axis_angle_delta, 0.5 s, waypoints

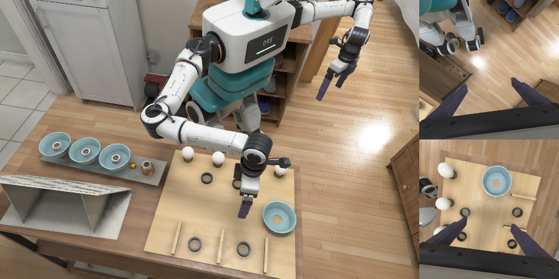R 480 -377 151, 0 0 -100, 70 -72 0, 128. L 344 250 163, 0 0 -100, 0 100 0, 128. Base. Camera 695 -714 935, -46 39 -79, 61 79 3

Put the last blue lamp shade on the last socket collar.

right position: 10.8 9.3 -6.3; rotation: 0.08 -0.01 -1.00 2.3
left position: 0.0 0.0 0.0
base: 0.0 0.0 0.0
